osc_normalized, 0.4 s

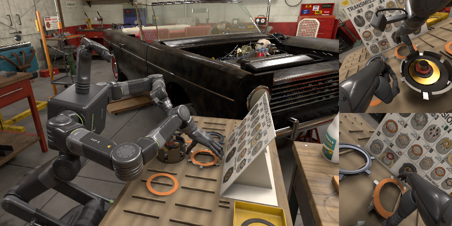R 622 -85 42, 1 3 -100, 100 -4 1, 96, tips 15 -24 116, 22 118 116, 4 119 118, -13 119 114, -28 113 96. L 490 35 62, -6 -30 -95, -98 18 0, 0, tips 17 -40 106, 19 -50 107, 7 -44 68, -10 -41 60, -21 -41 55. Base. Camera 589 -1014 642, -11 91 -40, 99 11 -3

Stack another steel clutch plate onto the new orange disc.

[-0.079, -0.223, 0.103, 0.072, 0.000, -0.062, -1.00, 0.000, 0.000, 0.000, 0.000, 0.000, 0.000, 0.000, 0.000, 0.000, 0.000, 0.000, 0.000, 0.000, 0.000, 0.000, 0.000, 0.002, 0.000, 0.000, 0.000, 0.000, 1.00, 0.000, 0.000, 0.000, 0.000, 0.000, 0.000, 0.000, 0.000, 0.000, 0.000, 0.000, 0.000, 0.000, 0.000, 0.000, 0.000, 0.000, 0.000]
